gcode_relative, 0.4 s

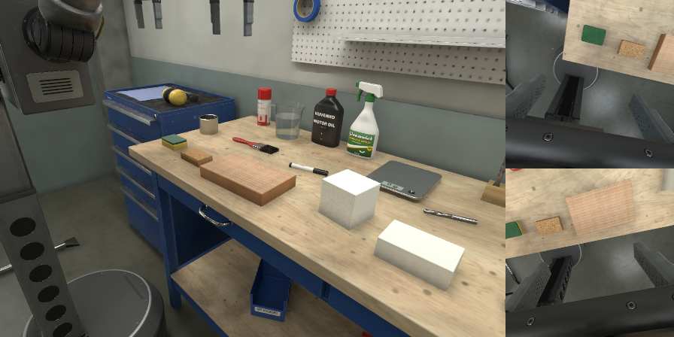R 412 -443 1331, 1 1 -100, 1 -100 -1, 110. L 382 -64 1341, 0 0 -100, 0 -100 0, 110. Camera -154 -1093 1343, 64 64 -43, 71 -70 1

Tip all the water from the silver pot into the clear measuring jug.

T1 G91 G1 X1.1 Y-37.9 Z-32.2 A5.4 B-13.2 C13.6 S110.0
T2 G91 G1 X0.0 Y-0.2 Z0.0
